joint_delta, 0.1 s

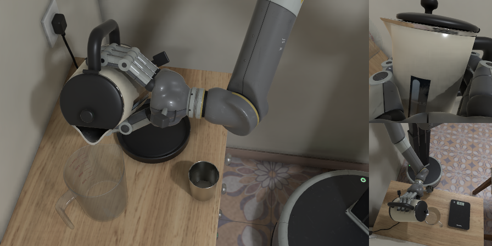R joints 69 72 33 106 19 -96 28, 622 -495 224, 69 -72 2, -36 -33 87, 132, tips 0 -88 177, 30 67 179, 0 68 179, -30 69 180. Torso joints 929. Camera 817 41 886, -34 -46 -82, -80 60 0

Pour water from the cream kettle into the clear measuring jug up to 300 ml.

R483502485493512490465485t500519506i500485501m500488501r500494501
